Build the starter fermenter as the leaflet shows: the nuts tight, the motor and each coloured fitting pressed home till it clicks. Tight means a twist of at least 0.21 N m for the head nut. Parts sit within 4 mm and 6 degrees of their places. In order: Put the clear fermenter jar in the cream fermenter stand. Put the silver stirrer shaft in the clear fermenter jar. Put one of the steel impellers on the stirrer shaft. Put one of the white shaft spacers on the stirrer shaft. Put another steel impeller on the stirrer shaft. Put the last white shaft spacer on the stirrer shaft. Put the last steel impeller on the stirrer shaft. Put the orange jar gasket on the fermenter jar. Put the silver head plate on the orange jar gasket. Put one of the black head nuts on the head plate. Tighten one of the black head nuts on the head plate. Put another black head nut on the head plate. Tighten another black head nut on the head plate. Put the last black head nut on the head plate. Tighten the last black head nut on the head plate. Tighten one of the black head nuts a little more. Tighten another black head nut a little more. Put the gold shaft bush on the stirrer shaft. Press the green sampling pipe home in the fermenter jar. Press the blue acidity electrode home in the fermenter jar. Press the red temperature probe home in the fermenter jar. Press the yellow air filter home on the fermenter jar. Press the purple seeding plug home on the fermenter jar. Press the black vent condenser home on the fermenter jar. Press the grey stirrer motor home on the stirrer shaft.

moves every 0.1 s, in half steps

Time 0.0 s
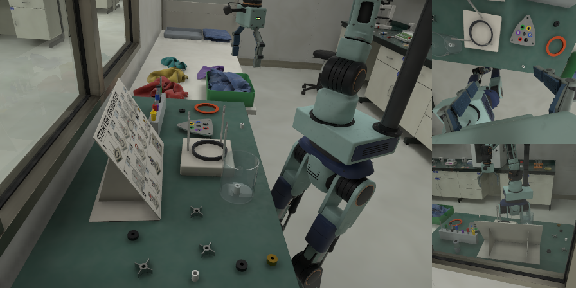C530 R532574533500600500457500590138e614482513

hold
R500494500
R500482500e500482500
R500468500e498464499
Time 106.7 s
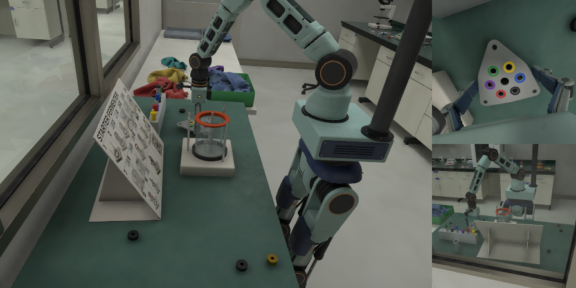C530 R491653556500600500496500600132e532512526

R500482500
hold
hold
hold
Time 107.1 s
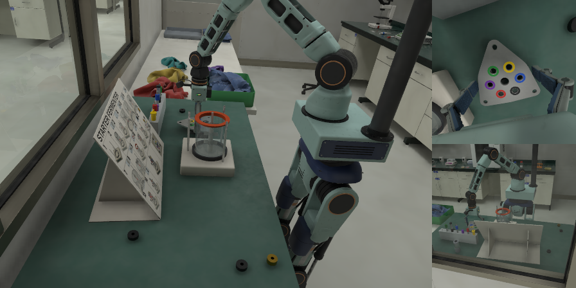C530 R491652556500600500496500600132e533511525

R502470501
R502440501
R501416498
R501410491
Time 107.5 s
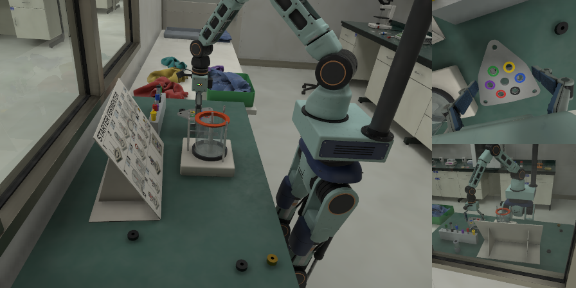C530 R492639556499600500497500600132e537504522

R499410487
R501414481
R503412475
R506414467
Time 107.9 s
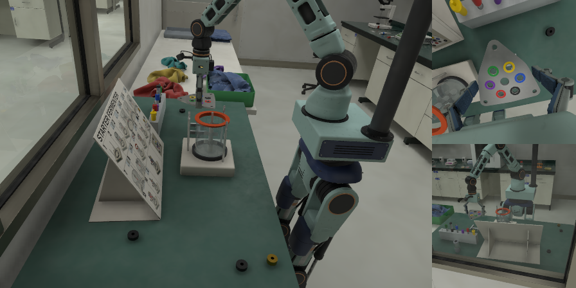C530 R492620551499600500496500600132e546493515

R509418457
R514428446
R517440431
R518452422
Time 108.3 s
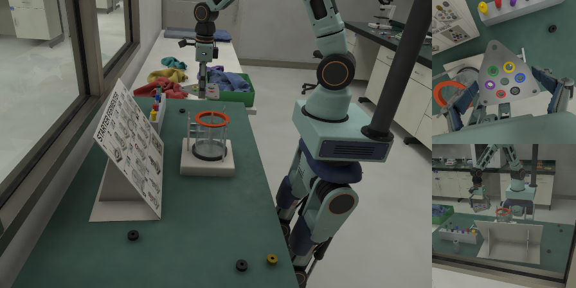C530 R495606538499600500497500600132e556484505

R517464414
R516474408
R517480407
R520484413
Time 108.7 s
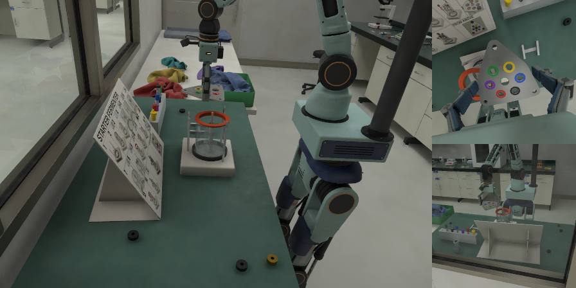C530 R499602518499600500497500600132e564479497

R520486413
R518490417
R516500423
R514510436
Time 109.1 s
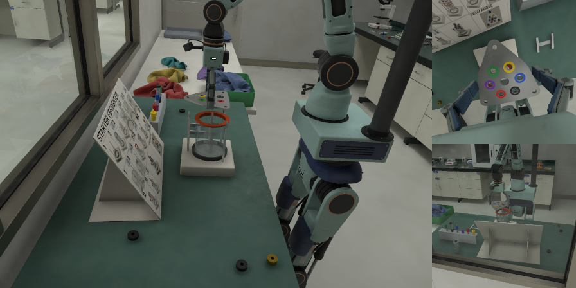C530 R502601501500600500497500600132e570476491

R509520460
R504522481
R502514494
R501502498
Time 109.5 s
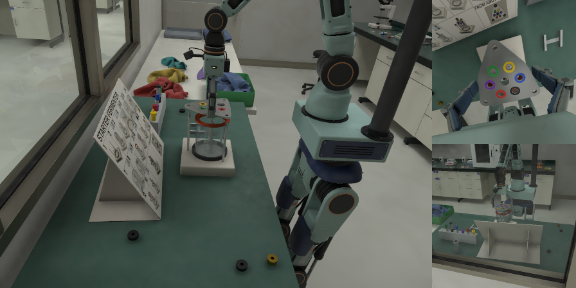C530 R503606497500600500496500600132e568477490

hold
hold
R500504500
R503514500
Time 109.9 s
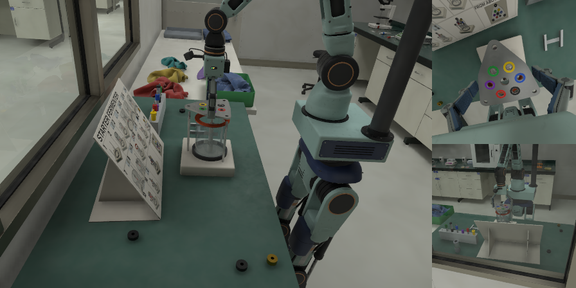C530 R503607497500600500496500600132e568477490

R504516498
R502512497
R501512498
R500512500
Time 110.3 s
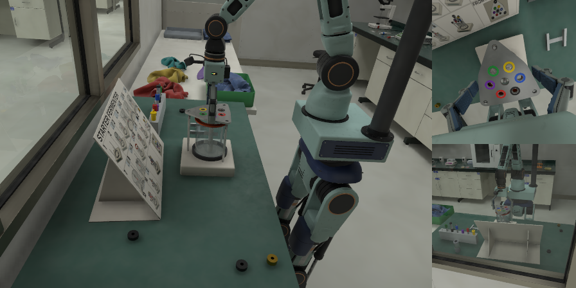C530 R503611496500600500496500600132e565478490

R502512501
R501512498
R501512498
R500510500
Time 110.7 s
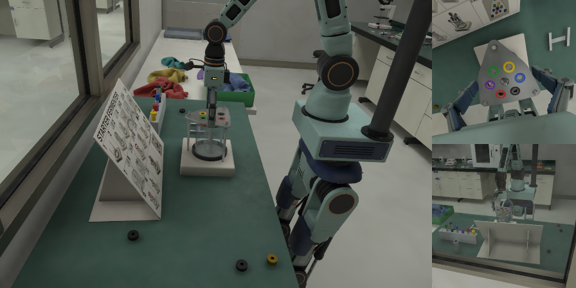C530 R503615496500600500496500600132e562479491

R500504500
hold
hold
R500504500500500500515
hold
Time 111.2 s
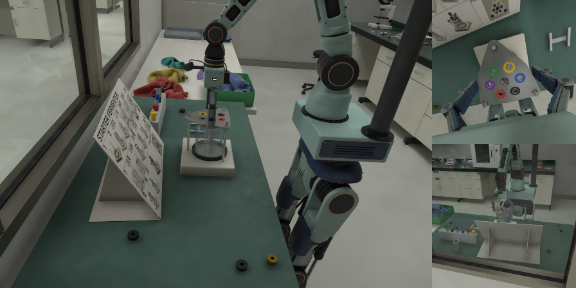C530 R503615496499600500496500600133e562479491

R500502500
hold
hold
hold
R501476498
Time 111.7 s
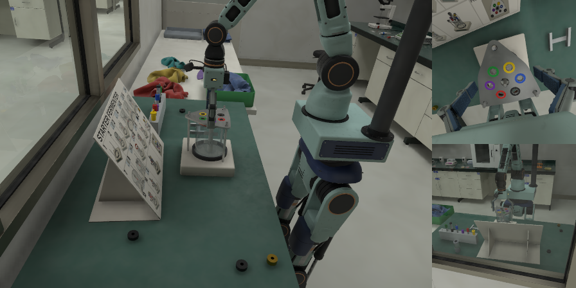C530 R503615496500600500496500600138e561480491

R499450492
R486438468500496500500
R472442439501492498460
R460458415501492498460
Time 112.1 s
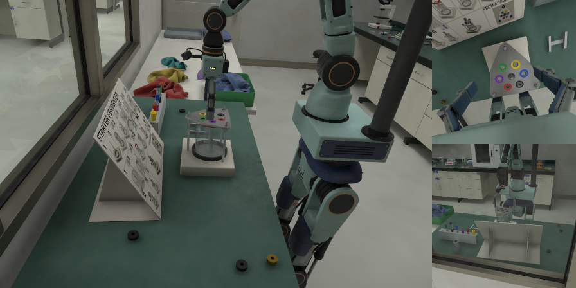C530 R501604490500600500494500600137e568477488

R452476402500490500460
R453486400500490500460
R452488402500490500460
R457488405499490502460
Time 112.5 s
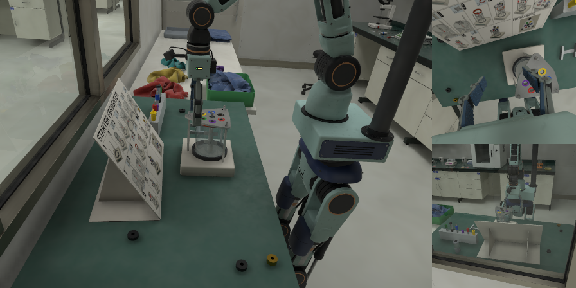C530 R490599468500600501487499599089e561480483

R460488405497490500460
R460488408497492500471
R454488406499490502500
R449492402500490500500
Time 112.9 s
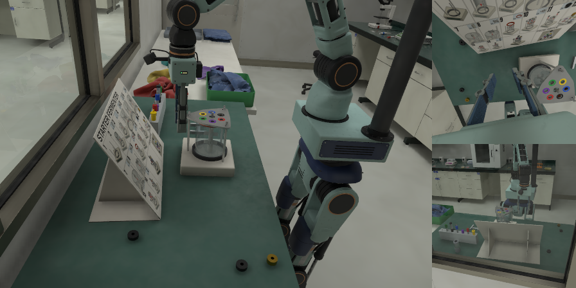C530 R481596448500600500479500598045e552485476

R448494401500492500500
R447492398499490502500
R449488400499490502500
R449492402499490502500
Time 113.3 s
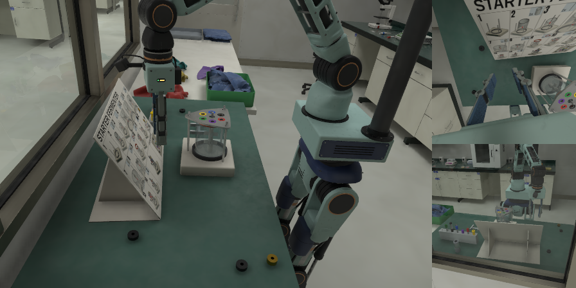C530 R469594426501600501473500596045e541494466

R451500404499490502500
R455516409499490502500
R459534412499492502500
R470564435499492502500
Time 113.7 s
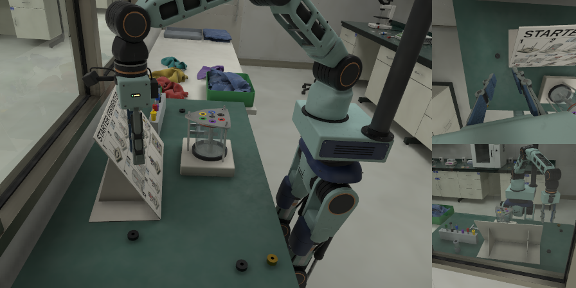C530 R459597406501600501466500594045e530511453

R481588462499492502500
R492594484
R498596496
R501590498
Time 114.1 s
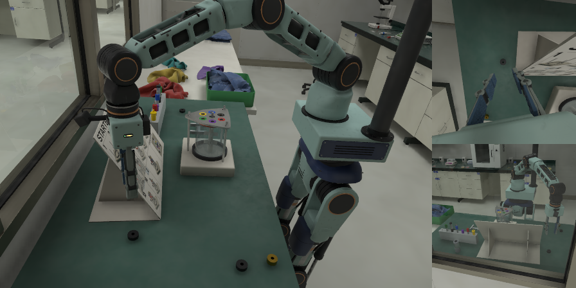C530 R457617400501600501463500593045e525522448

R502588497
R502586494
R501584496499500502500
R501566498
